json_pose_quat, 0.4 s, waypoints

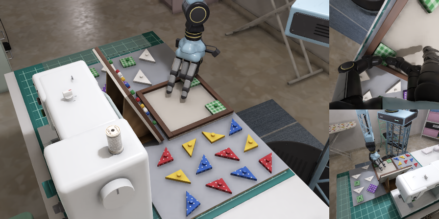R 500 116 46, -1 8 -100, -7 99 8, 6, tips 0 -17 158, 30 108 170, 0 12 160, -30 108 170. Camera 7 1019 863, 41 -60 -69, -84 -55 -2
{"arm": {"position": [0.500, 0.116, 0.046], "rotation": [0.002, 0.034, -0.999, -0.038], "gripper": 0.006, "thumb": [0.000, -0.017, 0.158], "index": [0.030, 0.108, 0.170], "middle": [0.000, 0.012, 0.160], "ring": [-0.030, 0.108, 0.170]}}

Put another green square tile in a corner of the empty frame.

{"arm": {"position": [0.500, 0.115, 0.045], "gripper": 0.007, "thumb": [0.000, -0.018, 0.158], "index": [0.030, 0.108, 0.169], "middle": [0.000, 0.014, 0.160], "ring": [-0.030, 0.108, 0.169]}}
